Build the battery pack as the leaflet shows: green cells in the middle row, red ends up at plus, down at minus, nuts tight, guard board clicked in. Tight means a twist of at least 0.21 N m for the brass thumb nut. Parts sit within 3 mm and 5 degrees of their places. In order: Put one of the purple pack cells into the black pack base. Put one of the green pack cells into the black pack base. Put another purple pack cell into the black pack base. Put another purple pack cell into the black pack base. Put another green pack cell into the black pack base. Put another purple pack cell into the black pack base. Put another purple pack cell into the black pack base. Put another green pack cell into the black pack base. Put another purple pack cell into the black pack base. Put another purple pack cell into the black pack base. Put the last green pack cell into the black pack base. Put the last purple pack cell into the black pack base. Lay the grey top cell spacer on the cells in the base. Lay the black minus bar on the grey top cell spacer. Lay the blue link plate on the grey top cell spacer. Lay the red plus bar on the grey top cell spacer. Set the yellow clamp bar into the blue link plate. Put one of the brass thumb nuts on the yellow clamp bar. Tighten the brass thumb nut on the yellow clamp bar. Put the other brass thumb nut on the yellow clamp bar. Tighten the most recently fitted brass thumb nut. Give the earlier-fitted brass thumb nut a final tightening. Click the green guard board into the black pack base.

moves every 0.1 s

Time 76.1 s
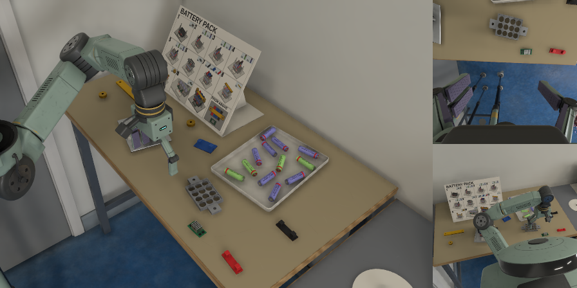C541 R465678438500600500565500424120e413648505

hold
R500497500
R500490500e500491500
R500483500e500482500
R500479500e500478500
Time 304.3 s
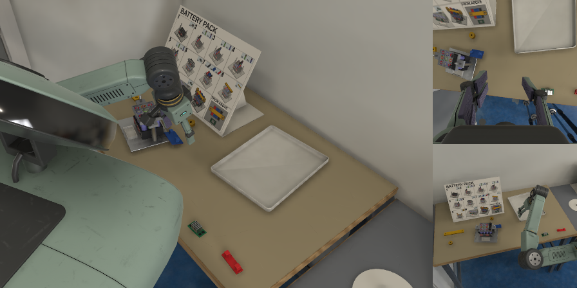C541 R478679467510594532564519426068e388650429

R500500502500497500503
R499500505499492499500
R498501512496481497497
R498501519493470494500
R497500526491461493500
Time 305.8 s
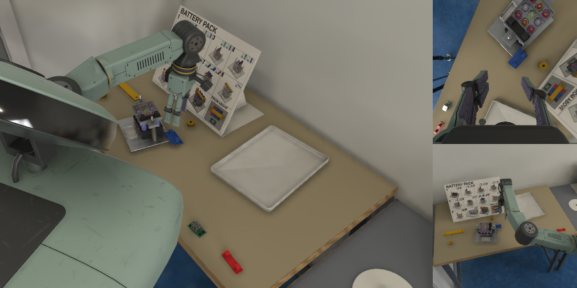C541 R472698507482598497519506598066e418644447

R497537529503452507500
R497537529504454508500
R497537527504457508500
R498533519504469507500
R498530511503480505500
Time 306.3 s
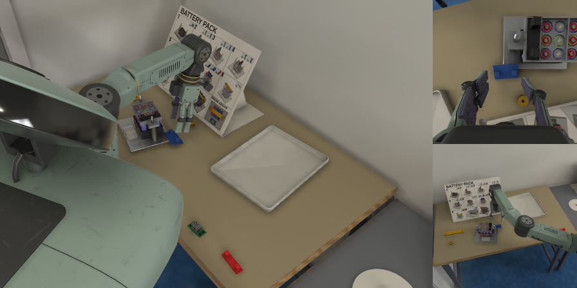C541 R471714518475596487456500590066e432653453

R499520505502491503500
R500511502501497501500
R501504500
hold
hold
hold
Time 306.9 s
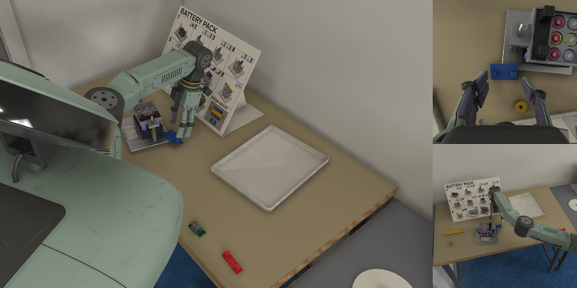C541 R471719519474596487451499587066e434656454

R498502499
R497506498500500499500
R495510497
R495511497500499499500
R497510498
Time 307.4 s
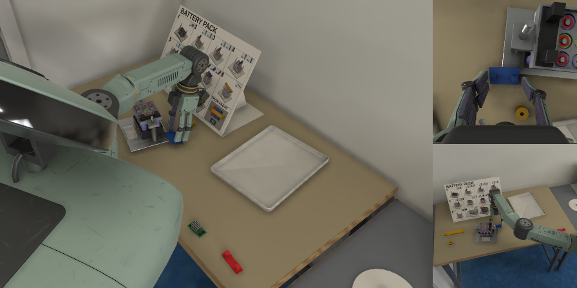C541 R469723518475596487451499587066e431657454

R499507500
R500504500
hold
hold
R500500501500500500460
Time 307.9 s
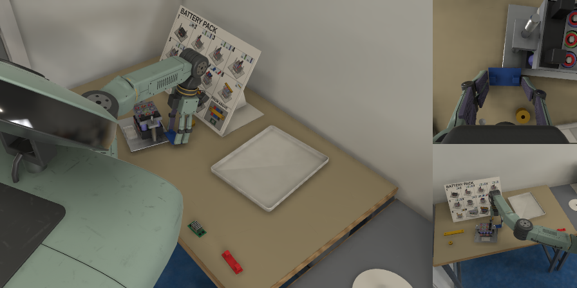C541 R469724518475596487451499587066e430658454

R500500501500500500460
R500500500500500500460
R500500499500500500460
R499500500500500500490
R500500500500500500490
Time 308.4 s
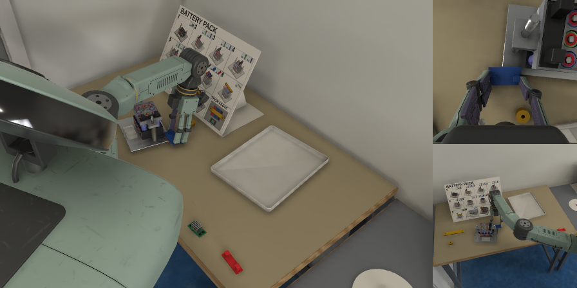C541 R469724518475596487450499587055e430658454

R500499500500500500490
R500494501
R501488501
R502482502
R502479502
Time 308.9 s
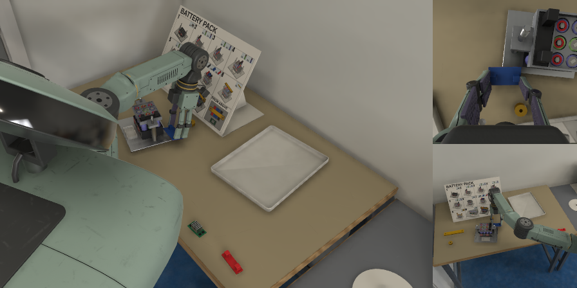C541 R470719518476596486450500587055e431656454

R502480501
R502485500
R502493500
hold
hold
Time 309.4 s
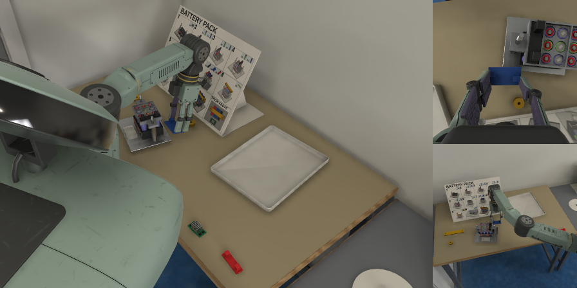C541 R470713519475596487451499587055e433653453

hold
R500495500
R500488500
R499476501501498500500
R496467502502494500500
R489470505506485499500
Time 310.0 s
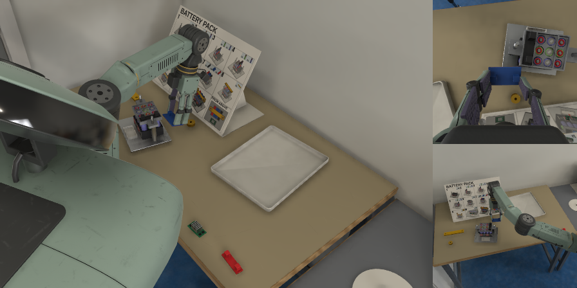C541 R470704519476596487447498585055e433649452

R482478508510474498500
R477489510513464496500
R474496512514457494500
R471500513513454493500
R471501513512454492500
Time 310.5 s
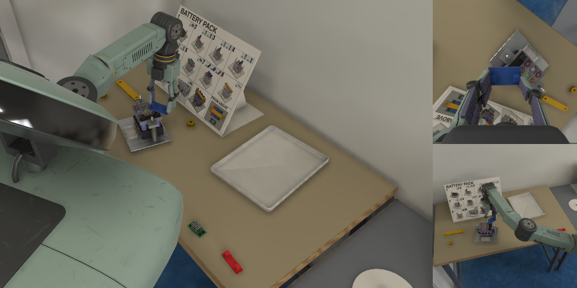C541 R457698524489599497406490532055e420645447

R472500513511456491500
R474500512509458490500
R480504510506467492500
R487509506503479495500
R494510503502489497500
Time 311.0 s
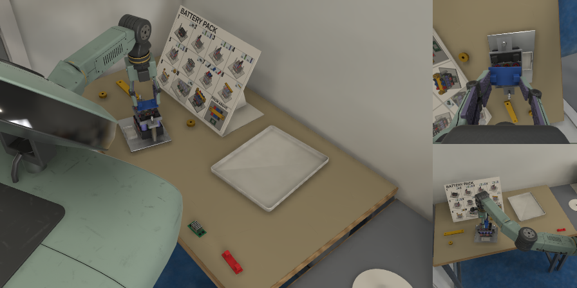C541 R445700530501600508406504466055e408645442

R498508501
R500505500
R500502500
hold
hold
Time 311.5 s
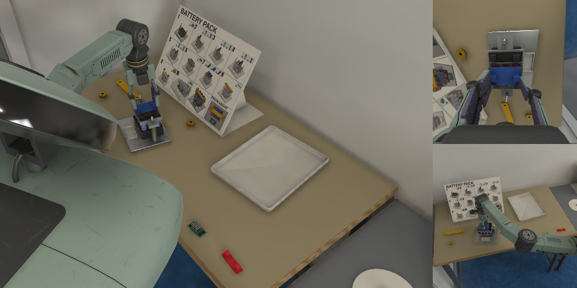C541 R445702530502600509407505463055e407647442

R501502500
R501504501
R501505500
R500504500
R499502499
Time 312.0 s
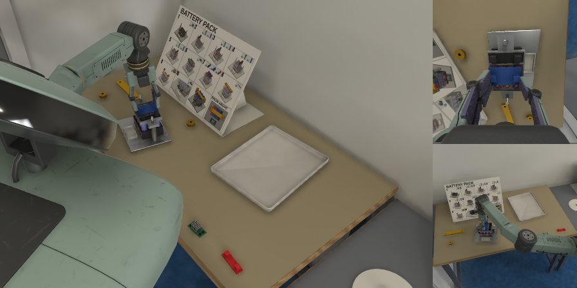C541 R445704530502600509407505463055e407647442

R498501498499500500500
R499500497
R499500498498500501500
R499500499497500501500
R500502500495500500500
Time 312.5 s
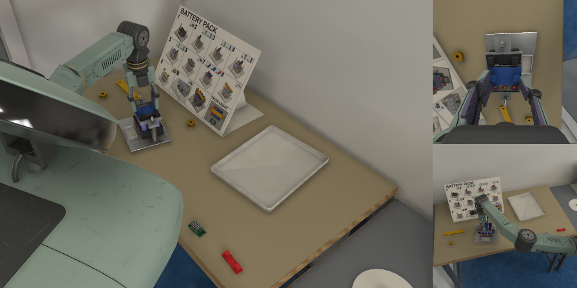C541 R444704529501600505407503463055e407647443

R500503501494500500500
R500503502494500501500
R501502502
R501501502
hold
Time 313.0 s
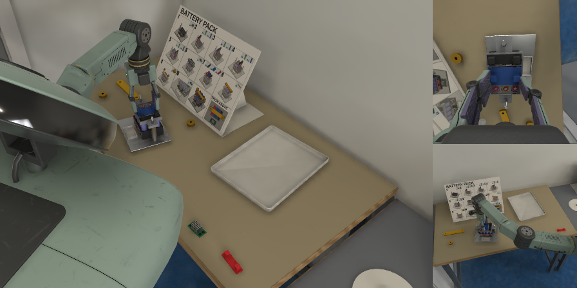C541 R445705530501600499407500463055e413650446

R500501501
hold
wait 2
R499500500500500500515
R499500500500500500510
hold
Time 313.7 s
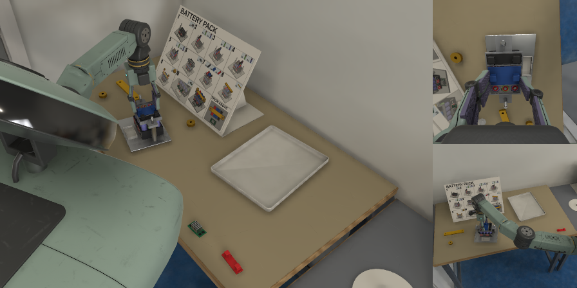C541 R444706530501600499407500463062e413650446

hold
R501499500
R500495501
R500490500
R501486498500501500500
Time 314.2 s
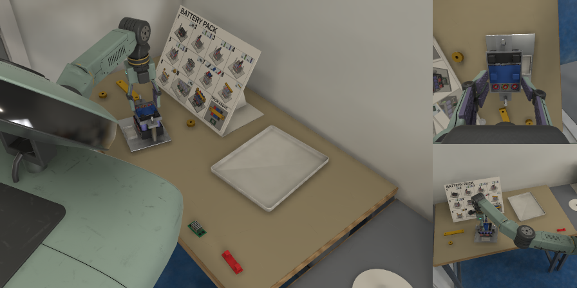C541 R444703530501600499407500463065e414649446

R503485493500502500503
R508490482500505500500
R514496470500509500500
R522499458500513500500
R526500451499515500500
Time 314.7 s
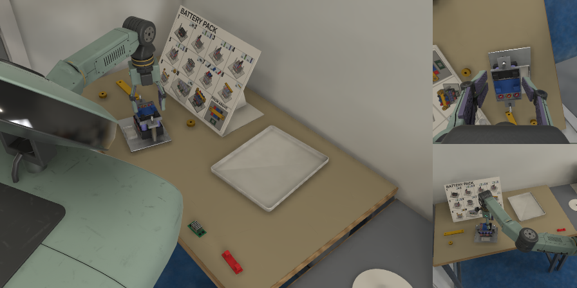C541 R451699518500600500403500475068e406643440

R528501446499517500500
R528502445499517499500e480499486
R529502444499517499500e482507490
R529502444499517499500e486506492
R529502445499517499500e491502494
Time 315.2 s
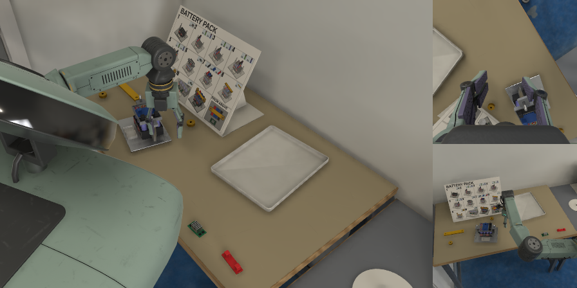C541 R466700489500600500400500506068e396642433

R530501445499517500500
R529500446499517500500
R530499444499517500500
R530498445499517499500
R531499444499517499500e510507511
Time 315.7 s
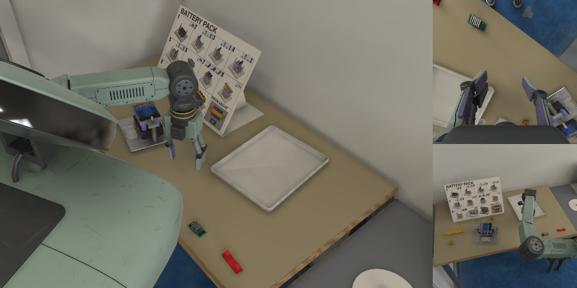C541 R482700460500600500407500537068e396640432

R529500445499517500500e514514517
R528501443499517500500e519509518
R529502442499517500500
R530504442499517499500
R529511443499517499500
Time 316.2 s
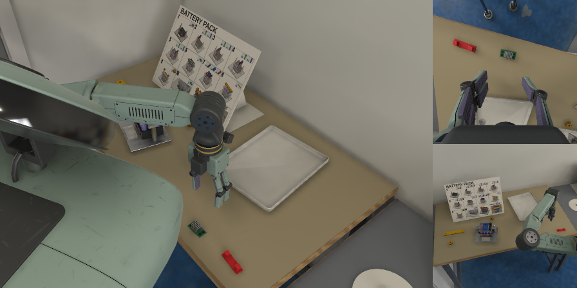C541 R498701430500600500423500564068e408641441

R528518444499517500500
R527526447499516500500
R525530453499514499500
R519529466499511499500
R512525478499507499500
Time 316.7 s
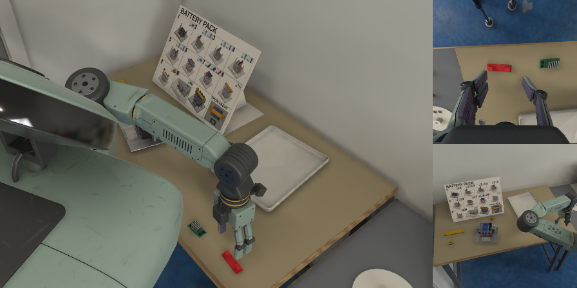C541 R511714405500600500443499582068e434640450

R506517491
R502510497500501499500
hold
hold
hold
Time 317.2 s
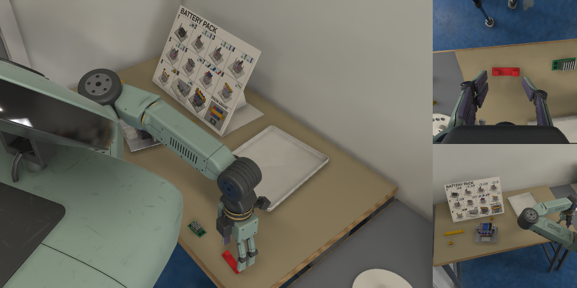C541 R512719402500600500445500584068e437641451

R499503500
R498507500500501500500
R498510500
R498512500
R498511500
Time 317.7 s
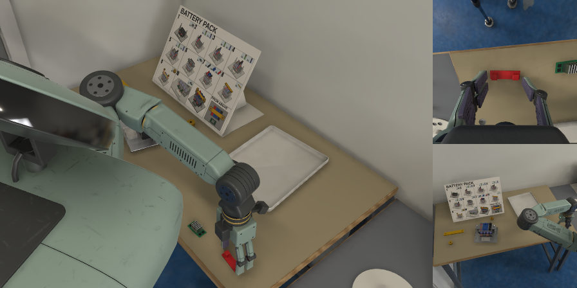C541 R511723402500600500446500584068e438643451

R498508500
R499504500
hold
hold
R500500500500500500460
R500500500500500500460
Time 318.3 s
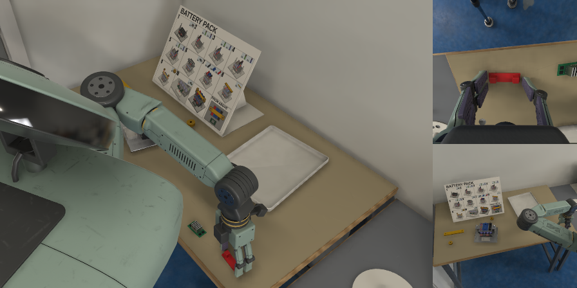C541 R511725402500600500446500584067e438644452

R501500500500500500460
R501500500500500500460
R500500500500500500460
R500500500500500500490
R500499500500500500490
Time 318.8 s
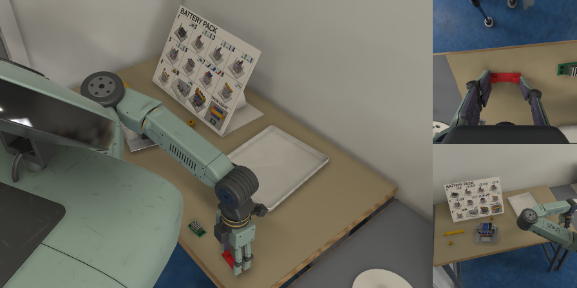C541 R511725402500600500446500584055e438644452

R500495500500500500490
R499489500
R499482500e494497498
R500478501
R501480501
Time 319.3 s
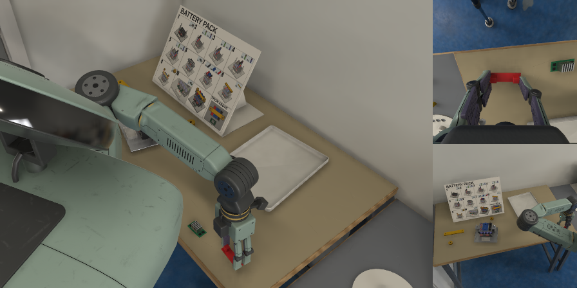C541 R511718402501600500446500584055e435642451

R500485500
R500491499
hold
hold
hold
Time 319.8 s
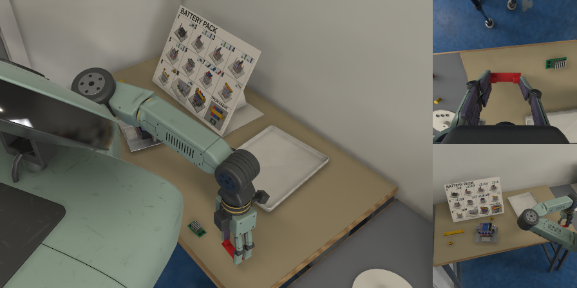C541 R511713402500600500446500584055e435640450

R500496502e498504501
R499490505500499500500e495510503
R494477514500496500500e485511500
R487467526501492501500e471503495
R479468540502488501500
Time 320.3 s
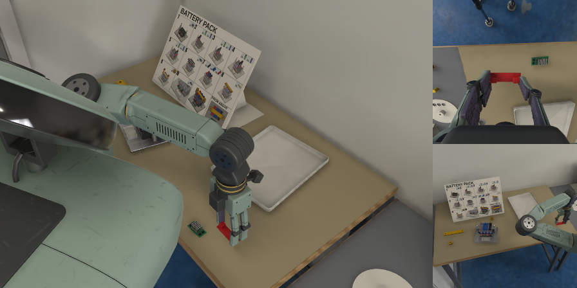C541 R507703410501600501439500579055e427643449

R474477551502485501500
R471488558502483501500
R470496559503482500500
R470501559504482500500
R470501560504482500500e468498479
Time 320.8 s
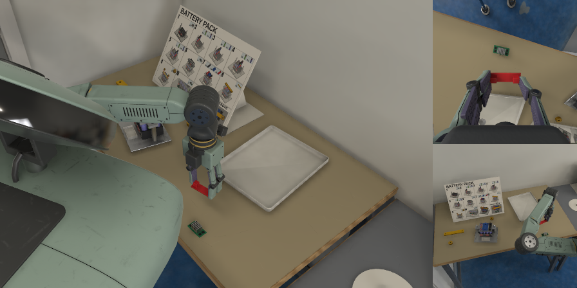C541 R491698440500600504418497557055e403646440

R471501559504482500500
R471501559504482500500
R472500558503483500500
R471499558504482499500
R471499557504482499500
